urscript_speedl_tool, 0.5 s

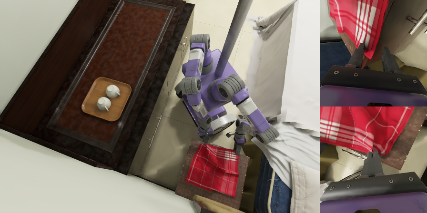R 214 1393 277, 10 87 -49, -98 0 -21, 2. L 449 1486 215, -11 64 -76, 6 77 63, 45. Camera 1478, -8 93 37, 100 8 0

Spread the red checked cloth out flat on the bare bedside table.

speedl(in_tool([0.000, 0.000, 0.000, 0.00, 0.00, 0.00]), a=5) # right
rq_move(250) # right
speedl(in_tool([-0.001, -0.017, -0.014, 0.01, -0.01, -0.01]), a=5) # left
rq_move(233) # left
